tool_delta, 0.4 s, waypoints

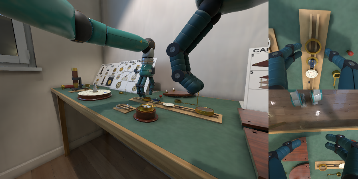R 108 20 106, -1 100 0, -74 0 67, 57, tips 0 -38 136, 12 37 137, -12 37 137. L 65 107 513, 0 100 0, 68 0 74, 58, tips 0 38 145, 12 -37 147, -12 -36 146. Base. Camera 153, 0 17 99, 100 0 0

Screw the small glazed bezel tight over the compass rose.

R500500500500500500499t500500500i500500501m500500501 L501501518500500500501t500500501i500499500m500500500
